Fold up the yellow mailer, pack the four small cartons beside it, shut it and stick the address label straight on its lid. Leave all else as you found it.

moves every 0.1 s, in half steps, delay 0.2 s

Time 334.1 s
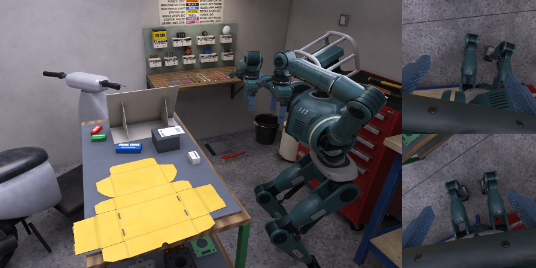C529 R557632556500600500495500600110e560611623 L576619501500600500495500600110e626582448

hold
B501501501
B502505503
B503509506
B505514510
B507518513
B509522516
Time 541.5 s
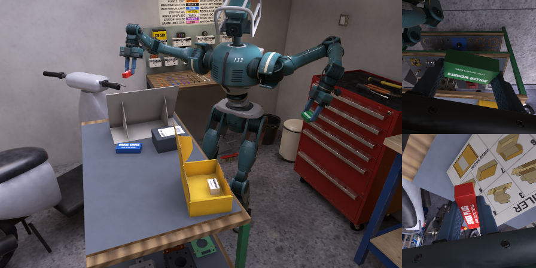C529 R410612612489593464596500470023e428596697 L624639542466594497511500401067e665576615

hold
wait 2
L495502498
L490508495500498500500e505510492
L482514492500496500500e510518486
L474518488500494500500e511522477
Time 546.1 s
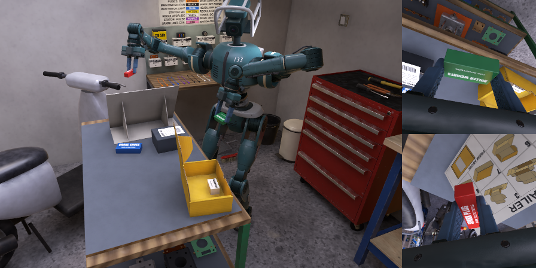C529 R411611612489593464596500470023e429594698 L525642541474595484553500415067e611572533

B503510494
B504512493
B505514491
B505516490
B506518489
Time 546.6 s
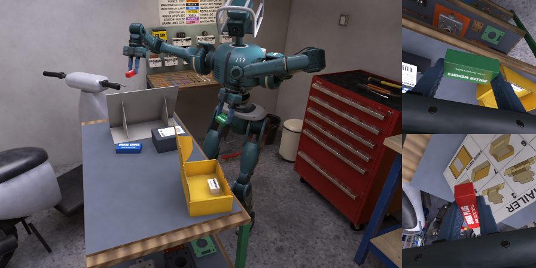C529 R414611611488593464595500468023e434594696 L527642537473595484551500414067e612572527

B507521488
B507523487
B508524485
B509525484
B509527483
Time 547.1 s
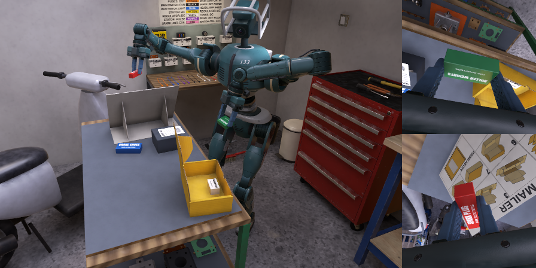C529 R420611608487593465593500464023e444594692 L529642529472595486547500412067e614572514

B510529483
B510531482
B511532481
B511533480
B512535479
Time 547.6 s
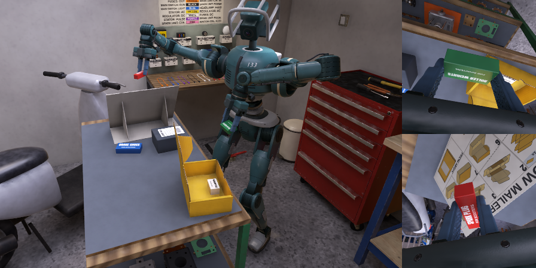C529 R428611604484593466591500458023e458594685 L532642517472595487541500409067e616572496

B512536478
B512536478
B513537478
B513538477
B513538477
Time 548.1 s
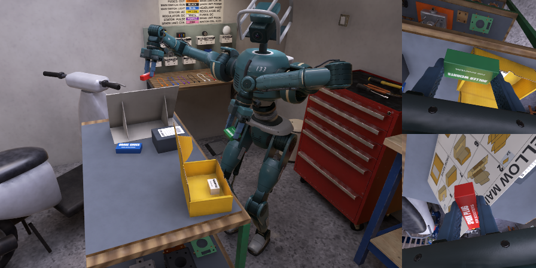C529 R437611598482593467587500450023e475594676 L534642503471595490533500406067e616572475

B513539477
B514539476
B514539476
B514539476
B513540476
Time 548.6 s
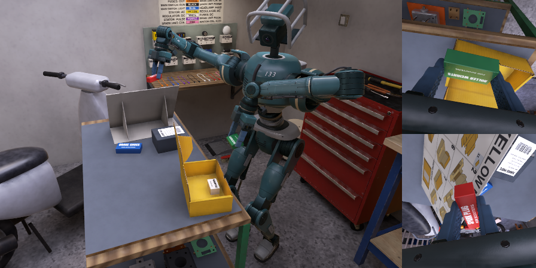C529 R447611590479593469582500443023e492594665 L535642487470595492524500403067e614572452

B513539476
B513539477
B513538477
B513538477
B513537478
